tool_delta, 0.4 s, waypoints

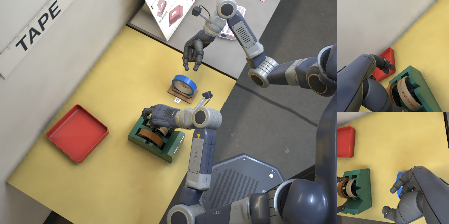R 139 1049 623, -11 44 -89, -57 71 42, 17, tips 15 24 124, 15 70 125, 6 44 74, -10 40 66, -21 39 60. L 28 1102 428, -21 98 -5, 87 17 -47, 86, tips 15 4 125, 23 -97 126, 6 -98 126, -10 -40 66, -21 -39 60. Base. Camera 2042, 5 92 39, 100 -5 0

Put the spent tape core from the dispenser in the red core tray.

R500500500500500500501t500500500i500500500m500499500r500500500l500500500 L510505557500501501500t500500500i500500500m500500500r500500501l501500499 B500500500
